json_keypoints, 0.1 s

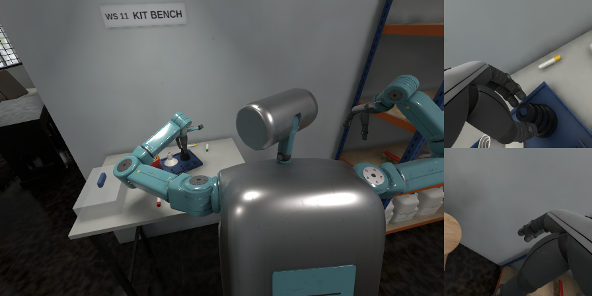R 415 -386 223, 0 0 -100, 100 0 0, 96, tips 15 -12 123, 21 106 124, 4 106 125. L 610 355 73, 1 -3 -100, -89 -46 0, 38, tips 15 -20 125, 24 -73 125, 6 -73 125. Base. Camera -272 187 616, 85 -3 -53, -6 -100 -4
{"right": {"points": [414.6, -385.7, 343.1, 356.6, -385.7, 223.1, 472.6, -385.7, 223.1], "thumb": [15.1, -11.9, 123.1], "index": [21.2, 105.6, 124.2], "middle": [4.0, 106.2, 125.3]}, "left": {"points": [608.4, 357.7, 193.0, 584.4, 341.3, 73.0, 636.0, 368.0, 73.1], "thumb": [14.6, -20.0, 124.8], "index": [23.7, -73.2, 124.9], "middle": [6.1, -73.1, 125.1]}, "base": [0.0, 0.0, 0.000]}

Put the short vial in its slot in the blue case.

{"left": {"points": [609.1, 357.3, 195.5, 583.9, 340.4, 75.5, 637.8, 368.2, 75.6], "thumb": [15.1, -17.4, 124.3], "index": [23.6, -75.8, 124.9], "middle": [6.1, -75.7, 125.1]}, "base": [0.1, 0.0, 0.000]}
